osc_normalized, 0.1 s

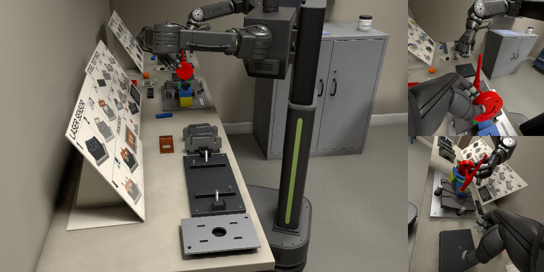R 474 -224 122, -1 1 -100, 33 94 0, 48, tips 12 9 104, 18 70 105, 3 70 105, -10 71 102, -23 72 92. L 419 36 156, -66 -13 -74, -37 91 17, 11, tips 13 -26 104, 17 -50 105, 4 -50 105, -11 -49 101, -23 -47 92. Base. Camera -134 1515 644, 25 -85 -47, -96 -29 0

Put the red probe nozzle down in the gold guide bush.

[0.000, 0.000, 0.000, 0.000, 0.000, 0.000, -0.21, 0.000, 0.000, 0.000, 0.000, 0.000, 0.000, 0.000, 0.000, 0.000, 0.000, 0.000, 0.000, 0.000, 0.000, 0.000, 0.002, -0.001, -0.011, 0.000, 0.000, 0.000, 1.00, 0.000, 0.000, 0.000, 0.000, 0.000, 0.000, 0.000, 0.000, 0.000, 0.000, 0.000, 0.000, 0.000, 0.000, 0.000, 0.000, 0.000, 0.000]
